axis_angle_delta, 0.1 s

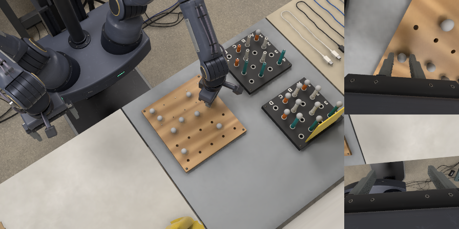R 385 -225 1060, 0 0 -100, 0 -100 0, 110. L 495 258 835, 0 0 -100, 43 -90 0, 32. Base. Camera 939 -141 2063, -36 19 -92, 56 83 -5

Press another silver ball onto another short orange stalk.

right position: 0.0 0.0 0.0; rotation: 0.08 -1.00 0.03 0.1
left position: 0.0 0.0 -0.2
base: 0.0 0.0 0.0
